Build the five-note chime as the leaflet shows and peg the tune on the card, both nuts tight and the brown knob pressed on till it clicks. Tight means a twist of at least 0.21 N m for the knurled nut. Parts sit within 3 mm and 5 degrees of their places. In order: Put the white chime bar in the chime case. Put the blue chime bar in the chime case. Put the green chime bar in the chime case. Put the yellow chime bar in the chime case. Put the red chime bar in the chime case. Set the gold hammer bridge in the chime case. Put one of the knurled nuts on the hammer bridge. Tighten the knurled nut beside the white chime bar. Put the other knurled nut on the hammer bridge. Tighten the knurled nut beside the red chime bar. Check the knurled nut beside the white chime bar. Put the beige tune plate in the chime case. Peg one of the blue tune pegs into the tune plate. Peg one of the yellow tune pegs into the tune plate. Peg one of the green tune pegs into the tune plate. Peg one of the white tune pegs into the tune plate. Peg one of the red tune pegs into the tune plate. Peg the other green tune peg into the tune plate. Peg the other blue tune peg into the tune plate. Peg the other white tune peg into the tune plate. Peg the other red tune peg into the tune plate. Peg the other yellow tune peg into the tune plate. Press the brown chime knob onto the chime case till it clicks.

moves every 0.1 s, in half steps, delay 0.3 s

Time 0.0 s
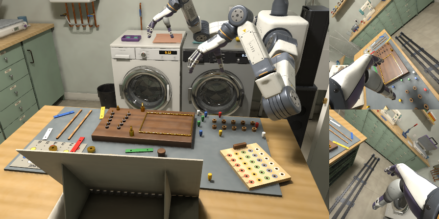C529 R493587607500600500401500514096t515488623i521606624m504606625r487607622l472604602e550594656 L538594503500600500599500486096t515512623i521394624m504394625r487393622l472396602e594607454

hold
B502500500
B507500500
B515500500
B523500500
B531500500
B538500500
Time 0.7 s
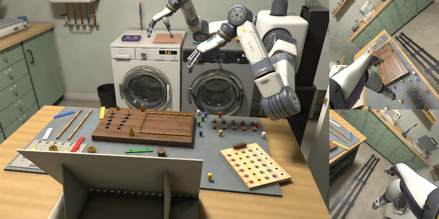C529 R492587607500600500401500514096t515488623i521606624m504606625r487607622l472604602e549594656 L538594503500600500599500486096t515512623i521394624m504394625r487393622l472396602e593607455

B545499500
B551499500
B555500500
B560500500
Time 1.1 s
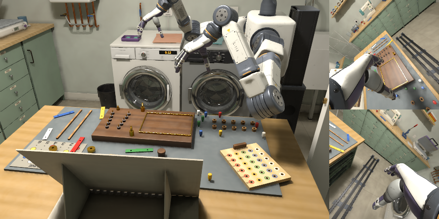C529 R480587609500600500401500514096t515488623i521606624m504606625r487607622l472604602e537594657 L526594505500600500599500486096t515512623i521394624m504394625r487393622l472396602e581608456

B565499500
B569499500
B572500500
B573500500
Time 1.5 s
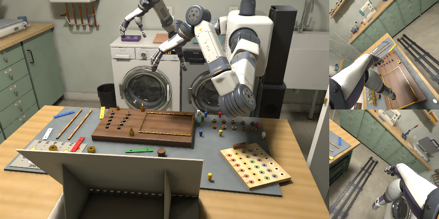C529 R454587612500600500401500514096t515488623i521606624m504606625r487607622l472604602e515594661 L500594509500600500599500486096t515512623i521394624m504394625r487393622l472396602e559607460

B575499500
B574499500
B573500500
B573500500
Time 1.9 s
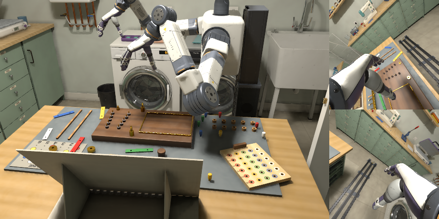C529 R424587617500600500401500514096t515488623i521606624m504606625r487607622l472604602e485594665 L469594513500600500599500486096t515512623i521394624m504394625r487393622l472396602e529607464

B571499501
B568499501
B565500500
B559500500
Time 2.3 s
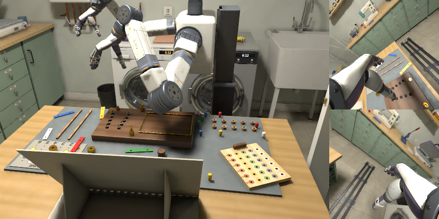C529 R397587621500600500401500514096t515488623i521606624m504606625r487607622l472604602e454594670 L443594517500600500599500486096t515512623i521394624m504394625r487393622l472396602e498607469

B554499500
B548499500
B542500500
B536500500
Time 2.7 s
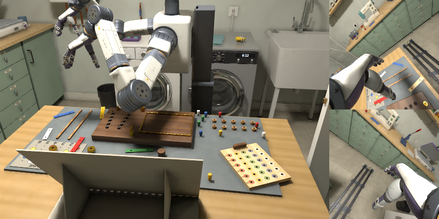C529 R367587625500600500401500514096t515488623i521606624m504606625r487607622l472604602e427594674 L412594522500600500599500486096t515512623i521394624m504394625r487393622l472396602e471607473

B529500500
B521500500
B514500500
hold
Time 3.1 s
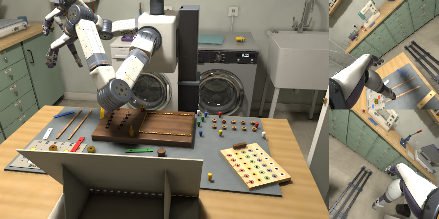C529 R350587628500600500401500514096t515488623i521606624m504606625r487607622l472604602e409594677 L395594524500600500599500486096t515512623i521394624m504394625r487393622l472396602e453607476

B501500503
B499500509
B500500516
B501500523
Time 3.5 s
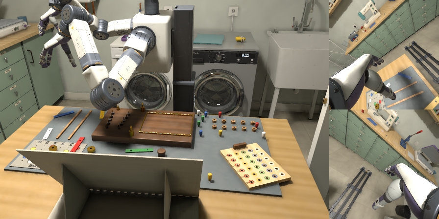C529 R345587629500600500401500514096t515488623i521606624m504606625r487607622l472604602e402594678 L390594525500600500599500486096t515512623i521394624m504394625r487393622l472396602e447607476

B501500529
B500500536
B500500542
B500500548
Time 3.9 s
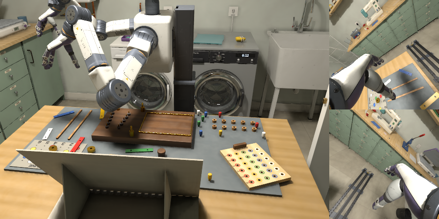C529 R344587621500600500400500509096t515488623i521606624m504606625r487607622l472604602e400594674 L396594519500600500600500491096t515512623i521394624m504394625r487393622l472396602e452607475

B500500555
B500500560
B500500564
B500500568
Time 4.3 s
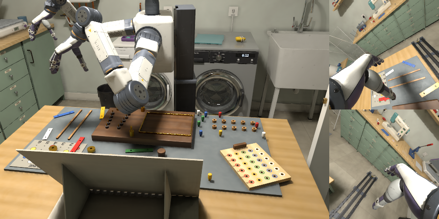C529 R344587601500600500400500496096t515488623i521606624m504606625r487607622l472604602e393594662 L408594507500600500600500504096t515512623i521394624m504394625r487393622l472396602e468608470

B500500573
B500500578
B500500580
B500500582
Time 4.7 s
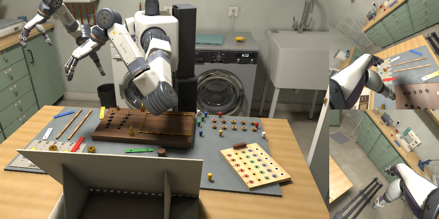C529 R348587572500600500403500477096t515488623i521606624m504606625r487607622l472604602e384594642 L429594492500600500597500523096t515512623i521394624m504394625r487393622l472396602e494608468

B500500584
B500500587
B500500587
B500500587
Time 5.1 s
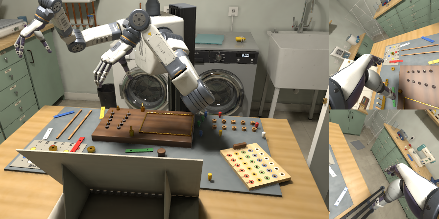C529 R361587539500600500411500455096t515488623i521606624m504606625r487607622l472604602e380594615 L458594480500600500589500545096t515512623i521394624m504394625r487393622l472396602e527608471

B500500588
B500500586
B500500585
B500500583
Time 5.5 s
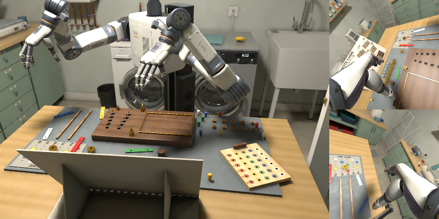C529 R383587506500600500425500433096t515488623i521606624m504606625r487607622l472604602e382594585 L492594474500600500575500567096t515512623i521394624m504394625r487393622l472396602e560608484

B500500582
B500500579
B500500575
B500500571
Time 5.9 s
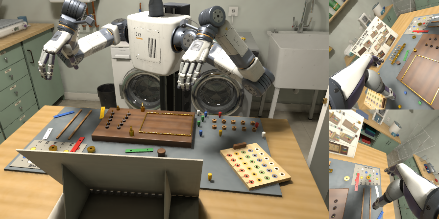C529 R407587484500600500441500419096t515488623i521606624m504606625r487607622l472604602e391594558 L521594477500600500559500581096t515512623i521394624m504394625r487393622l472396602e589608503

B500500567
B500500561
B500500557
B500500551
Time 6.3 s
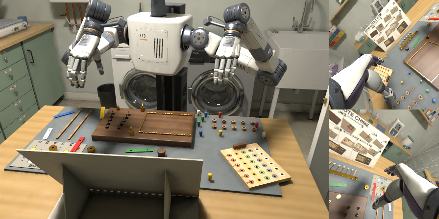C529 R440587467500600500463500407096t515488623i521606624m504606625r487607622l472604602e405594536 L552594487500600500537500593096t515512623i521394624m504394625r487393622l472396602e610608527

B500500545
B500500538
B500500532
B500500525
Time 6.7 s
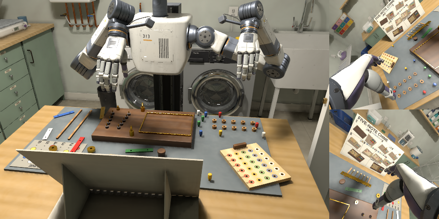C529 R464587459500600500479500402096t515488623i521606624m504606625r487607622l472604602e418594521 L571594497500600500521500598096t515512623i521394624m504394625r487393622l472396602e622608547

B500500518
B500500512
hold
hold
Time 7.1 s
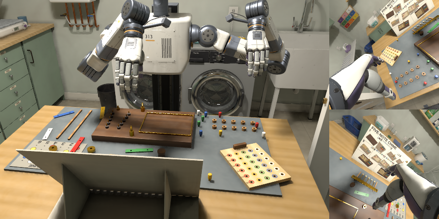C529 R477587457500600500487500401096t515488623i521606624m504606625r487607622l472604602e427594514 L580594504500600500513500599096t515512623i521394624m504394625r487393622l472396602e627608560

hold
hold
hold
R500502500e499498502 Le496504499
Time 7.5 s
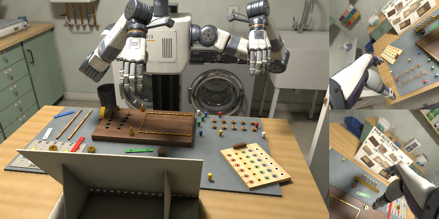C529 R479587457500600500489500401096t515488623i521606624m504606625r487607622l472604602e429594513 L582594506500600500511500599096t515512623i521394624m504394625r487393622l472396602e628607563

Re496496502 L500502500
Re495494504 Le490508500
Re495496504 Le489508502
Re495494504 Le488506504
Re494492505 Le485506507
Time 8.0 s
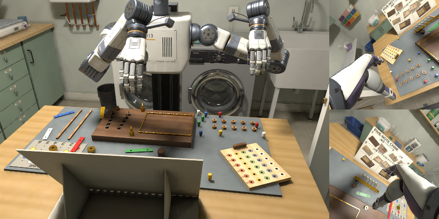C529 R479587457500600500489500401096t515488623i521606624m504606625r487607622l472604602e428594513 L582594506500600500511500599096t515512623i521394624m504394625r487393622l472396602e628608563

Re493490507 Le484506509
Re493488507 Le484504513
Re493488507 Le481504516
Re491486509 Le479502520
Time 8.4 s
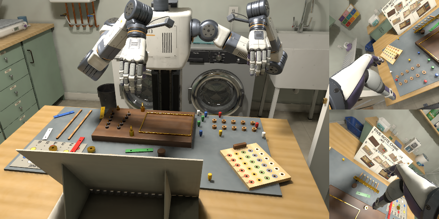C529 R479587457500600500489500401096t515488623i521606624m504606625r487607622l472604602e427592514 L582594506500600500511500599096t515512623i521394624m504394625r487393622l472396602e625609563

Re490486510 Le480500522
Re490486510 Le480498525
Re493486510 Le479496527
Re492484511 Le478494528
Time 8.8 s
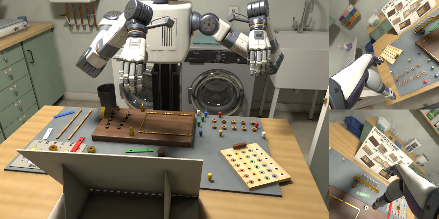C529 R479587457500600500489500401096t515488623i521606624m504606625r487607622l472604602e426590516 L582594506500600500511500599096t515512623i521394624m504394625r487393622l472396602e621610566

Re492482511 Le478492531
Re492482511 Le477488533
Re494482513 Le479486534
Re494482513 Le479484534
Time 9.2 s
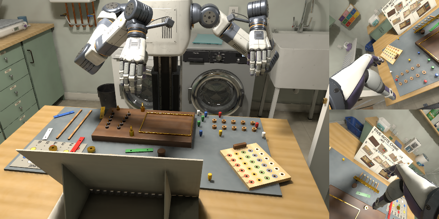C529 R479587457500600500489500401096t515488623i521606624m504606625r487607622l472604602e424587518 L582594506500600500511500599096t515512623i521394624m504394625r487393622l472396602e617609571

Re494480513 Le479484534
Re494480513 L500500500e477482533
Re495482511 Le479482530
R500500500e496484509 Le484484526
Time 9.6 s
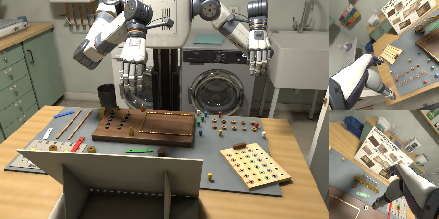C529 R479587457500600500489500401096t515488623i521606624m504606625r487607622l472604602e423583520 L582594506500600500511500599096t515512623i521394624m504394625r487393622l472396602e613606578

Re497486508 Le488486521
Re498488506 Le490486518
L500498500
R500498500e498492503 Le494492508
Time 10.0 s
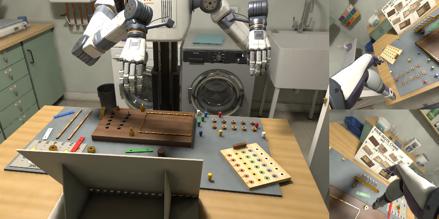C529 R479587457500600500489500401096t515488623i521606624m504606625r487607622l472604602e421579522 L582594506500600500511500599096t515512623i521394624m504394625r487393622l472396602e609603584

hold
hold
hold
hold
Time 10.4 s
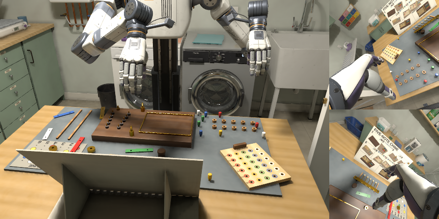C529 R479587457500600500489500401096t515488623i521606624m504606625r487607622l472604602e421578523 L582594506500600500511500599096t515512623i521394624m504394625r487393622l472396602e607601586

hold
Rm500498500
Ri498500500m500481499r500489501l500498501
Ri496500500m500456485r500458494l502476507
Ri495500500m502445462r502437467l506446496
Rm502459456r503449447l507439468
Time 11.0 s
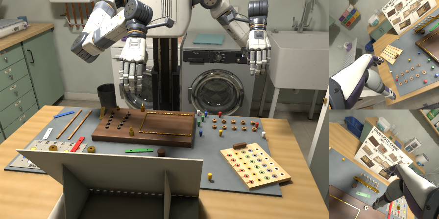C529 R479587457500600500489500401096t515488623i521606624m504606625r487607622l472604602e421577524 L582594506500600500511500599096t515512623i521394624m504394625r487393622l472396602e607600587

Ri498500500m502482469r502477457l505461455
Rl501489465
Rm500499494r500500496l500501484
Rt500501500i500499500m500500495r500500495
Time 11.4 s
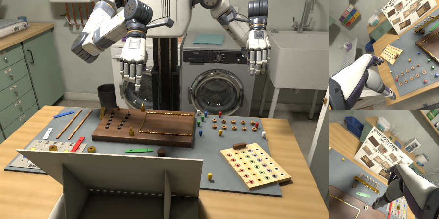C529 R479587457500600500489500401073t515488623i516605624m505548591r489543591l477550598e421577524 L582594506500600500511500599096t515512623i521394624m504394625r487393622l472396602e607600587

R493504503500502500500t500512501i500489501l501500497e489496502
R483510510500506500500t500514501i500488501e473492503
R467518519500512500500t500513499i500485495e462498510
R454526524500516500500t500511493i500486488
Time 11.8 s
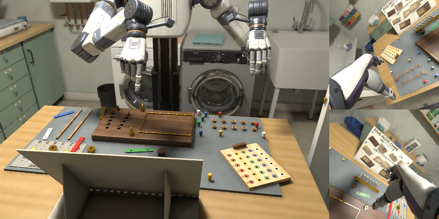C529 R479587457500600500489500401072t515488623i516605624m506543577r490540570l478539562e421577524 L582594506500600500511500599096t515512623i521394624m504394625r487393622l472396602e607600587

R441534529500520500500t500513485i500487483
R432542535500526500500t501511485i501490488
R425544538500528500500t501511489i501490494
R424544539502528501500t501509496i501496499
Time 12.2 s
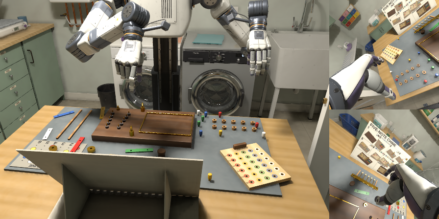C529 R475590459500600500483500401048t515503623i516588622m506544574r490540566l479539560e414578526 L582594506500600500511500599096t515512623i521394624m504394625r487393622l472396602e607600587

R424544539502528501500t500508497i501494498m500500499r500501498l500500499
R423546541502528501500t500503499i500496500m501500500r500501500e450522551
R421546540500528500500m500500501e448520554
R420544537500528500500m500500501e451518553
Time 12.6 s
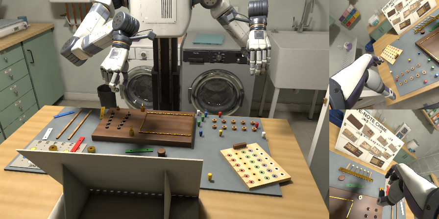C529 R459599467500600500464500407023t516520607i517572608m506544574r490540566l479539560e405585534 L582594506500600500511500599096t515512623i521394624m504394625r487393622l472396602e607600587

R427540535500526500500t500501500i500499500e458516549
R435536533502524501500t501506498i501493497m500500498r500500498l500501499
R449530528502520501500t500501500i500499500m500500499r500499500l500500501
R461524521500516500500t501501501i500502501m500500501l500500501
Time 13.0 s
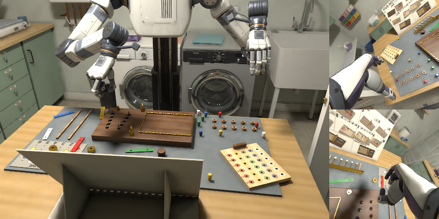C529 R443608475500600500446500416018t516523606i517569608m506543574r490540566l479539559e395589545 L582594506500600500511500599096t515512623i521394624m504394625r487393622l472396602e607600587

R472518515500512500500t500499501m500500501r500500501
R478514511500508500500
R485508507500506500500
hold
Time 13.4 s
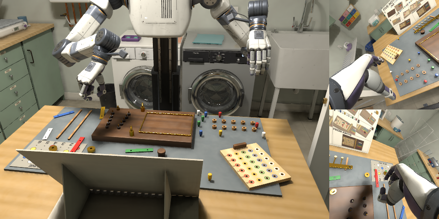C529 R432614481500600500435500424015t517526606i517567607m506543574r490540566l478539560e389591553 L582594506500600500511500599096t515512623i521394624m504394625r487393622l472396602e607600587

hold
hold
hold
hold
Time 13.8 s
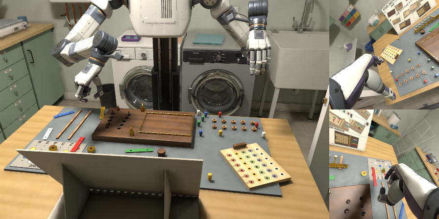C529 R429616483500600500431500427016t517525606i517569608m506543574r490540566l478539560e387592556 L582594506500600500511500599096t515512623i521394624m504394625r487393622l472396602e607600587

R489504502500504500500
R476510503500508500500
R461516504500514500500
R451520504500520500500
R437526507500526500500
R424528508500530500500e478494528
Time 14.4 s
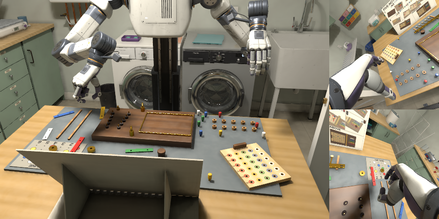C529 R426618483500600500429500430016t517525606i517569608m506543574r490540566l478539560e387592557 L582594506500600500511500599096t515512623i521394624m504394625r487393622l472396602e607600587

R418530509502532501500e476492527
R417530508500532500500
R418532509500532500500
R420530510499532502500
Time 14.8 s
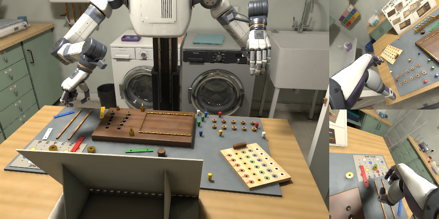C529 R413623484500600500417500444016t517525606i517569608m506543574r490540566l478539560e383592562 L582594506500600500511500599096t515512623i521394624m504394625r487393622l472396602e607600587

R423532509499532502500
R423536509500532500500
R421540508500532500500
R425542509500530500500e492498511
